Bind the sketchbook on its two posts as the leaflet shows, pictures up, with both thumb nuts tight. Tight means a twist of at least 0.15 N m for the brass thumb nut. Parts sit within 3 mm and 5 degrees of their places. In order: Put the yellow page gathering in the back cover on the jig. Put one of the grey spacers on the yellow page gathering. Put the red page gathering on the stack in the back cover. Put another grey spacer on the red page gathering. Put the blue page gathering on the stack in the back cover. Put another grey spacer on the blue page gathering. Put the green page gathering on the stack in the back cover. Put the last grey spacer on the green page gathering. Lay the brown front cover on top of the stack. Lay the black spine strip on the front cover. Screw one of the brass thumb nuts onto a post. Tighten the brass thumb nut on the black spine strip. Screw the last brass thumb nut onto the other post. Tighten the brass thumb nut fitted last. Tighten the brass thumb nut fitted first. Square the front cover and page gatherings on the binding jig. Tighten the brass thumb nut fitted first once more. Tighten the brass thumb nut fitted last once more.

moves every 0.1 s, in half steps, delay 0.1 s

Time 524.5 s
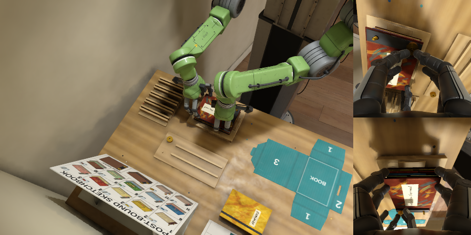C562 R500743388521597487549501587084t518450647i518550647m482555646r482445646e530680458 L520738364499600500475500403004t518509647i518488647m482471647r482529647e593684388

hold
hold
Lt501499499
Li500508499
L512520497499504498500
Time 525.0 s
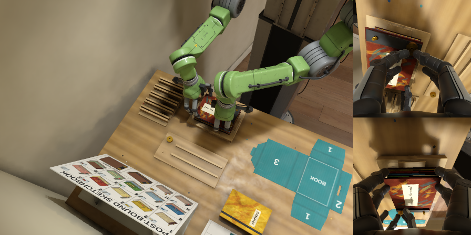C562 R500743388521597487549501587084t518450647i518550647m482555646r482445646e530680458 L520738364500600500475499403005t519509646i518487647m482471647r482529647e593684388

L513518499499510498500t500499500i500509499
L513518499499516498500
L513518501499518498500t499498500i500508498
L515518500499516498500i500507498
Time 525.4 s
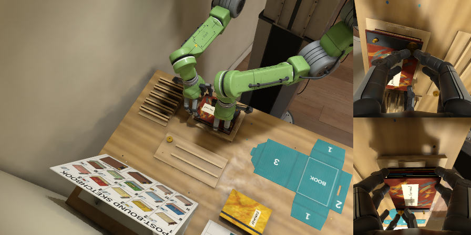C562 R500743388521597487549501587084t518450647i518550647m482554646r482445646e530680458 L521738364499600499468499405004t519509647i518489648m482470647r482529647e593684388

L514520498t499497500i500506498
hold
Lt500498500i500505498
hold
Lt501499499
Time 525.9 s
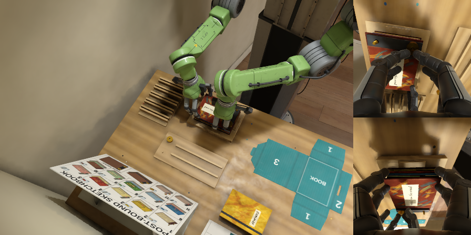C562 R500743388521597487549501587084t518450647i518550647m482555646r482445646e530680458 L521738365499600499463499407004t518508647i518488647m482470647r482529647e594684388

hold
Li500507499
hold
Lt499499500
hold
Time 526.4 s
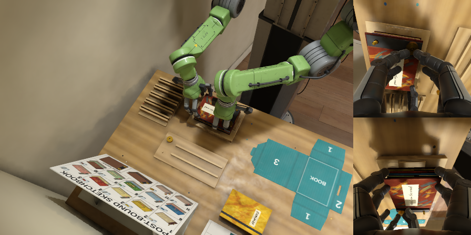C562 R500743388521597487549501587084t518450647i518550647m482555646r482445646e530680458 L521738365499600499463499407005t519509646i518488648m482470647r482529647e594684388

Lt499498500
Li500506498
hold
Lt500498500
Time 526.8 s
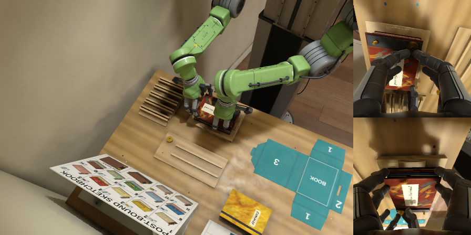C562 R500743388521597487549501587084t518450647i518550647m482555646r482445646e530680458 L521738365499600499463499407004t518509647i518488647m482470647r482529647e594684388

hold
hold
Lt500499500
Li500507499
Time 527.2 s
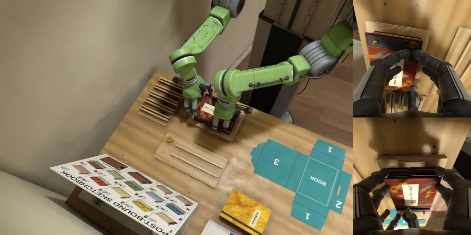C562 R500743388521597487549501587084t518450647i518550647m482555646r482445646e530680458 L521738365499600499463499407004t518509647i518488647m482470647r482529647e594684388

hold
hold
Li500507498
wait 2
Li500506498
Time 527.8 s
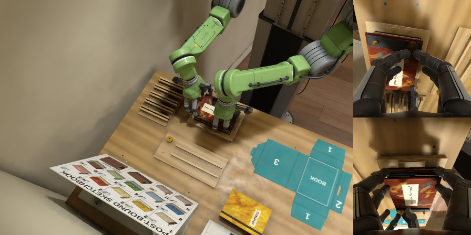C562 R500743388521597487549501587084t518450647i518550647m482555646r482445646e530680458 L521738365499600499463499407004t518509647i518489647m482470647r482529647e594684388

hold
hold
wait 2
Li500507499
hold
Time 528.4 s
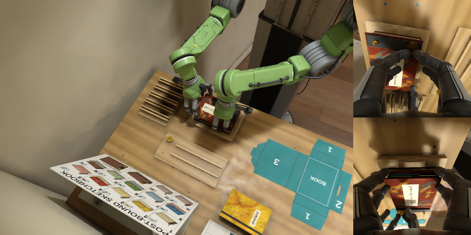C562 R500743388521597487549501587084t518450647i518550647m482555646r482446646e530680458 L521738365499600499463499407005t518509647i518488647m482470647r482529647e594684388

hold
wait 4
Li500506498
hold
hold
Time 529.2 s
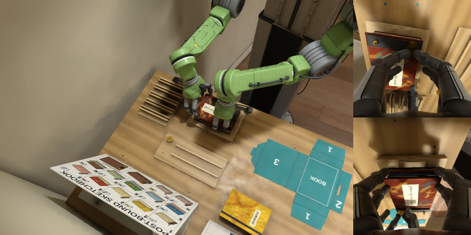C562 R500743388521597487549501587084t518450647i518550647m482555646r482445646e530680458 L521738365499600499463499407004t518509647i518489648m482470647r482529647e594684388

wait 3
Li500507499
hold
hold
Li500507498
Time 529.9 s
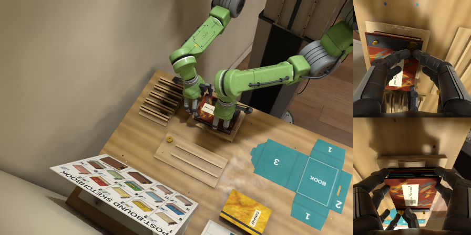C562 R500743388521597487549501587084t518450647i518550647m482555646r482445646e530680458 L521738365499600499463499407004t518509647i518489648m482470647r482529647e594684388

hold
Li500506498
hold
hold
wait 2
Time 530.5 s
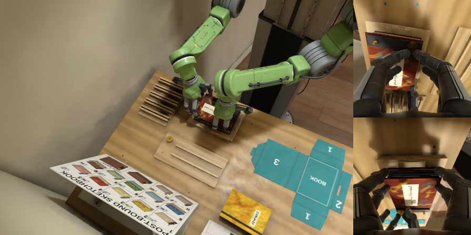C562 R500743388521597487549501587084t518450647i518550647m482555646r482445646e530680458 L521738365499600499463499407004t518509647i518488647m482470647r482529647e594684388

hold
hold
hold
hold
hold
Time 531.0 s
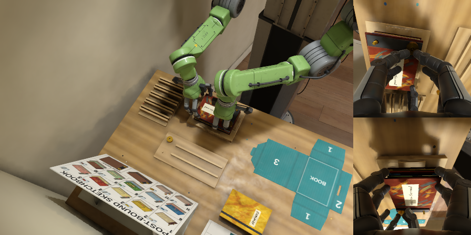C562 R500743388521597487549501587084t518450647i518550647m482555646r482445646e530680458 L521738365499600499463499407004t518509647i518488647m482470647r482529647e594684388

L511512495
L507508497
L507502497
L509498496t500498499
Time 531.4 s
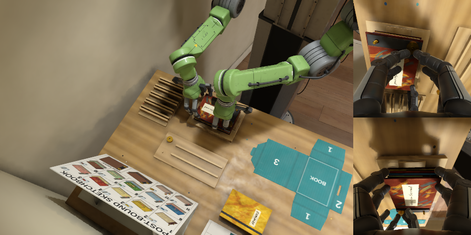C562 R500743388521597487549501587084t518450647i518550647m482555646r482446646e530680458 L520737365500600499463499407004t518509647i518489647m482470647r482529647e594684388

L511494495
L513494495
L509496496i500502499
hold
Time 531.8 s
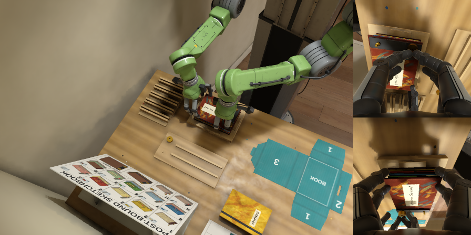C562 R500743388521597488549501587084t518450647i518550647m482556646r482446646e530680458 L522736364500600499463499407000t518508646i518493646m482470647r482529647e594683388

L500498500t500500501i500499500
Lt500500501
Lt500501500
Lt500500499
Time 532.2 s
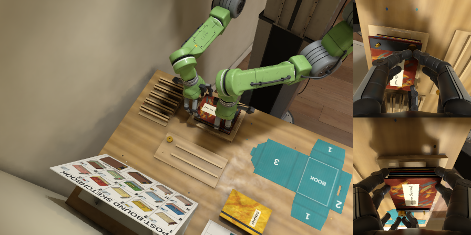C562 R500743388521597487549501587084t518450647i518550647m482556646r482446646e530680458 L522736364500600499463499407000t518508647i518492646m482470647r482529647e594683388

hold
hold
hold
hold
hold
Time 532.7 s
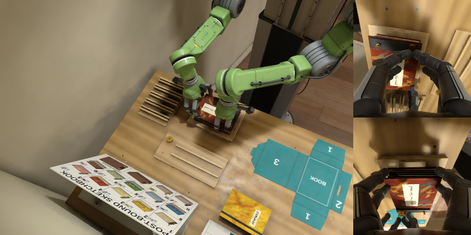C562 R500743388521597487549501587084t518450647i518550647m482556646r482446646e530680458 L522736364500600499463499407000t518508646i518492646m482470647r482529647e594683388

hold
hold
hold
hold
hold
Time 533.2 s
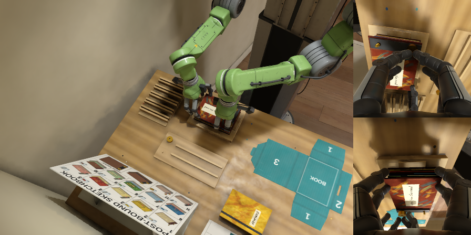C562 R500743388521597487549501587084t518450647i518550647m482556646r482446646e530680458 L522736364500600499463499407000t518508646i518492646m482470647r482529647e594683388

hold
hold
hold
hold
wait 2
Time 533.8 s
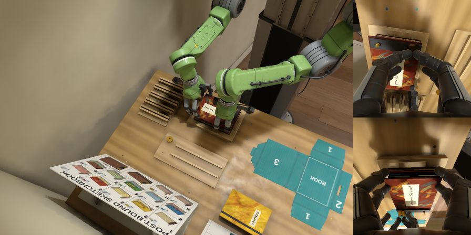C562 R500743388521597487549501587084t518450647i518550647m482556646r482446646e530680458 L522736364500600499463499407000t518508646i518492646m482470647r482529647e594683388

hold
hold
hold
hold
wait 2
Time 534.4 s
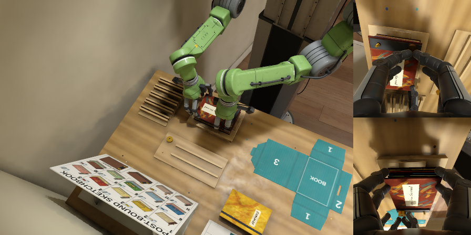C562 R500743388521597487549501587084t518450647i518550647m482556646r482446646e530680458 L522736364500600499463499407000t518508646i518492646m482470647r482529647e594683388

hold
hold
hold
hold
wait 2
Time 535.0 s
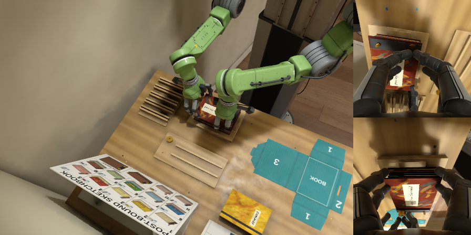C562 R500743388521597487549501587084t518450647i518550647m482556646r482446646e530680458 L522736364500600499463499407000t518508646i518492646m482470647r482529647e594683388

hold
hold
hold
hold
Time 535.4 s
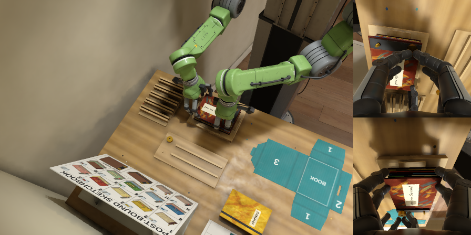C562 R500743388521597487549501587084t518450647i518550647m482556646r482446646e530680458 L522736364500600499463499407000t518508646i518492646m482470647r482529647e594683388

hold
hold
hold
hold
hold
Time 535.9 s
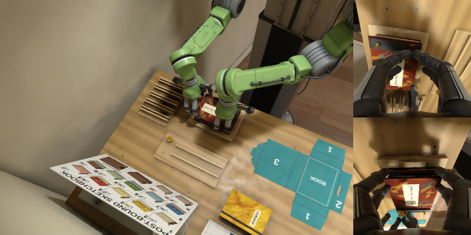C562 R500743388521597488549501587084t518450647i518550647m482556646r482446646e530680458 L522736364500600499463499407000t518508646i518492646m482470647r482529647e594683388

hold
hold
hold
hold
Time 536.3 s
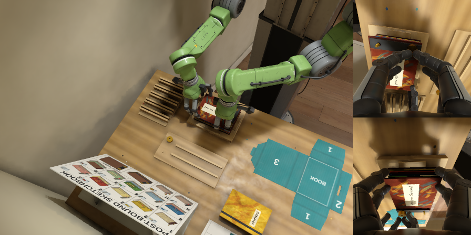C562 R500743388521597487549501587084t518450647i518550647m482556646r482446646e530680458 L522736364500600499463499407000t518508646i518492646m482470647r482529647e594683388

hold
hold
hold
hold
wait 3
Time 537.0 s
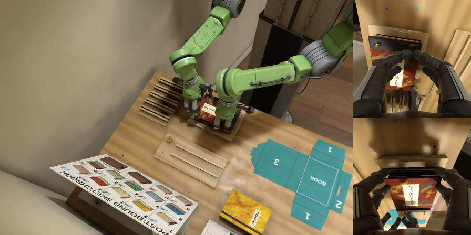C562 R500743388521597487549501587084t518450647i518550647m482556646r482446646e530680458 L522736364500600499463499407000t518508646i518492646m482470647r482529647e594683388

hold
hold
hold
hold
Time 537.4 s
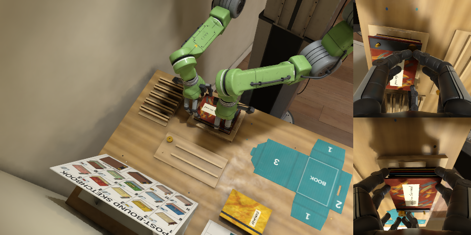C562 R500743388521597487549501587084t518450647i518550647m482556646r482446646e530680458 L522736364500600499463499407000t518508646i518492646m482470647r482529647e594683388

hold
hold
hold
hold
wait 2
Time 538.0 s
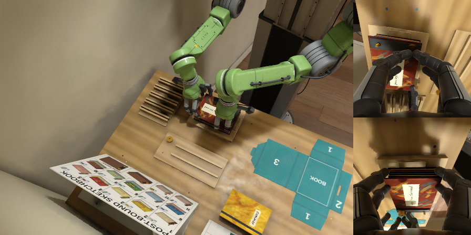C562 R500743388521597487549501587084t518450647i518550647m482556646r482446646e530680458 L522736364500600499463499407000t518508646i518492646m482470647r482529647e594683388

hold
hold
hold
hold
hold
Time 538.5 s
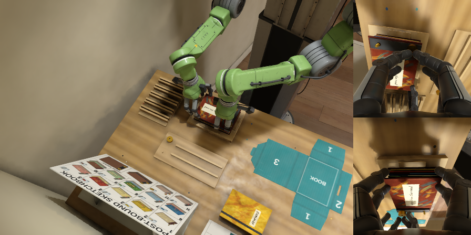C562 R500743388521597487549501587084t518450647i518550647m482556646r482446646e530680458 L522736364500600499463499407000t518508646i518492646m482470647r482529647e594683388

hold
hold
hold
hold
